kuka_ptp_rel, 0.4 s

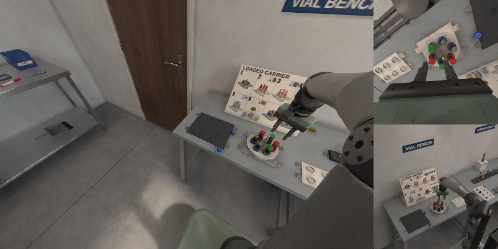R joints -27 12 -29 100 6 69 22, 497 19 146, 0 0 -100, 44 90 1, 40. Torso joints 405. Base. Camera 2 190 558, 60 35 -72, 50 -86 0

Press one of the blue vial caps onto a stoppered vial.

PTP_REL {A1 -6.71, A2 -4.61, A3 5.12, A4 6.40, A5 -3.13, A6 -2.54, A7 4.35}
